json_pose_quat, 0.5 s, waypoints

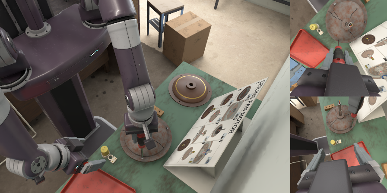R 369 -183 206, 4 58 -82, 100 -7 0, 94. L 462 -41 205, 0 0 -100, 72 70 0, 33. Base. Camera 676 -288 865, -38 47 -80, 78 63 0
{"right": {"position": [0.369, -0.183, 0.206], "rotation": [0.206, -0.697, -0.650, -0.221], "gripper": 0.094}, "left": {"position": [0.462, -0.041, 0.205], "rotation": [0.002, 0.389, 0.921, 0.000], "gripper": 0.033}, "base": [0.000, 0.000, 0.000]}

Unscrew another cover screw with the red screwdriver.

{"right": {"rotation": [0.204, -0.697, -0.651, -0.221]}, "left": {"position": [0.462, -0.041, 0.208], "rotation": [0.001, 0.422, 0.907, 0.000], "gripper": 0.023}}
